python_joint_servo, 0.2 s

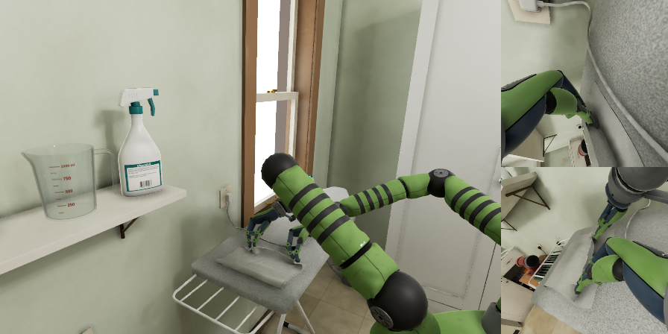R joints -4 71 44 89 6 22 -12, 454 319 908, -70 49 -52, 61 79 -6, 0, tips 16 27 146, 16 41 143, 7 36 71. L joints 23 43 31 99 -92 101 74, 561 443 909, -61 51 -61, -67 -75 5, 0, tips 16 -29 146, 15 -46 144, 7 -36 69. Torso joints 405. Camera -413 670 1487, 94 -21 -27, -21 -98 1
right.servo_j([-0.074, 1.245, 0.776, 1.561, 0.098, 0.385, -0.215])
right.gripper.move(0.000)
right.move_thumb(0.016, 0.027, 0.146)
right.move_index(0.016, 0.041, 0.143)
right.move_middle(0.007, 0.036, 0.071)
left.servo_j([0.402, 0.752, 0.537, 1.733, -1.612, 1.754, 1.296])
left.gripper.move(0.000)
left.move_thumb(0.016, -0.029, 0.146)
left.move_index(0.015, -0.046, 0.144)
left.move_middle(0.007, -0.036, 0.069)
torso.move(0.405)

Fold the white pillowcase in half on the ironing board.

right.servo_j([-0.004, 1.305, 0.832, 1.553, 0.112, 0.412, -0.255])
right.move_thumb(0.016, 0.032, 0.146)
right.move_index(0.016, 0.037, 0.141)
right.move_middle(0.007, 0.035, 0.069)
left.servo_j([0.335, 0.784, 0.469, 1.700, -1.607, 1.796, 1.270])
left.move_thumb(0.015, -0.035, 0.146)
left.move_index(0.016, -0.038, 0.141)
left.move_middle(0.007, -0.036, 0.070)
